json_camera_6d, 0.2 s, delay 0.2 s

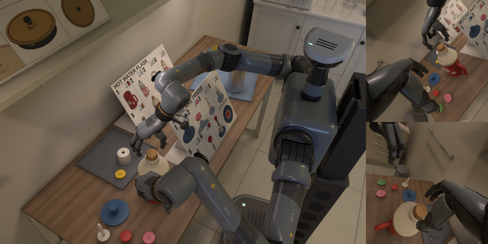R -112 92 995, 0 71 71, -95 22 -22, 67, tips 17 5 123, 27 88 125, 6 89 125, -13 40 66. L -78 220 837, 0 70 71, 69 51 -51, 85, tips 17 4 123, 28 -98 125, 6 -97 125, -13 -40 67. Base. Camera 1055, 0 -71 -71
{"right": {"position": [-0.112, 0.092, 0.995], "rotation": [0.312, 0.673, -0.671, -0.950, 0.222, -0.220], "gripper": 0.067, "thumb": [0.017, 0.005, 0.123], "index": [0.027, 0.088, 0.125], "middle": [0.006, 0.089, 0.125], "ring": [-0.013, 0.040, 0.066]}, "left": {"position": [-0.078, 0.220, 0.837], "rotation": [0.721, -0.492, 0.488, 0.693, 0.513, -0.507], "gripper": 0.085, "thumb": [0.017, 0.004, 0.123], "index": [0.028, -0.098, 0.125], "middle": [0.006, -0.097, 0.125], "ring": [-0.013, -0.040, 0.067]}, "base": [0.000, 0.000, 0.000]}

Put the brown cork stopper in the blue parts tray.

{"right": {"position": [-0.111, 0.110, 1.013], "rotation": [0.320, 0.670, -0.670, -0.947, 0.228, -0.225], "gripper": 0.033, "thumb": [0.017, 0.022, 0.123], "index": [0.026, 0.069, 0.125], "middle": [0.006, 0.070, 0.125], "ring": [-0.013, 0.040, 0.066]}, "left": {"position": [-0.078, 0.220, 0.837], "rotation": [0.721, -0.492, 0.488, 0.693, 0.513, -0.507], "gripper": 0.085, "thumb": [0.017, 0.005, 0.123], "index": [0.028, -0.098, 0.124], "middle": [0.006, -0.097, 0.125], "ring": [-0.013, -0.040, 0.067]}, "base": [0.000, 0.000, 0.000]}
